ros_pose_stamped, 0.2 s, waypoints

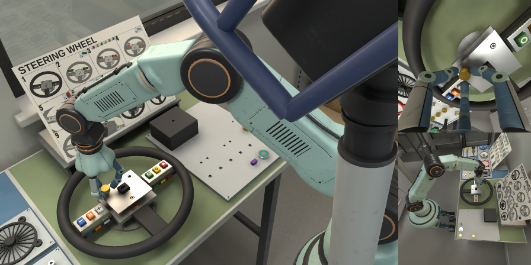R 523 230 90, 0 1 -100, -99 -15 -1, 28, tips 0 -22 146, 19 11 147, -19 11 147. Base. Camera -84 494 823, 51 -53 -68, -75 -66 -5
pose: {position: {x: 0.5232, y: 0.2298, z: 0.0902}, orientation: {x: -0.759, y: 0.651, z: 0.001, w: 0.005}}
gripper: {position: 0.0276}
thumb: {thumb_x: 0.0000, thumb_y: -0.0218, thumb_z: 0.1464}
index: {index_x: 0.0188, index_y: 0.0110, index_z: 0.1469}
middle: {middle_x: -0.0189, middle_y: 0.0109, middle_z: 0.1467}
base: {forward: 0.0000, left: 0.0000, turn_left: 0.000}

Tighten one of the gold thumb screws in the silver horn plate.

pose: {position: {x: 0.5231, y: 0.2298, z: 0.0902}, orientation: {x: -0.759, y: 0.651, z: 0.001, w: 0.005}}
gripper: {position: 0.0168}
thumb: {thumb_x: 0.0000, thumb_y: -0.0168, thumb_z: 0.1464}
index: {index_x: 0.0138, index_y: 0.0080, index_z: 0.1469}
middle: {middle_x: -0.0139, middle_y: 0.0079, middle_z: 0.1467}
base: {forward: 0.0000, left: -0.0001, turn_left: 0.000}
